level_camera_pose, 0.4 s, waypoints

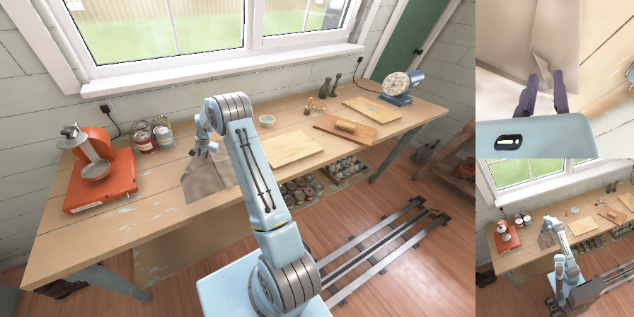R -189 615 657, -26 97 3, -96 -26 13, 26. Base. Camera 1526, 0 70 71, 100 0 0
R453654414474597503404474513026 B500500500

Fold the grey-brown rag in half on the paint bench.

R454644414476597503404476513035
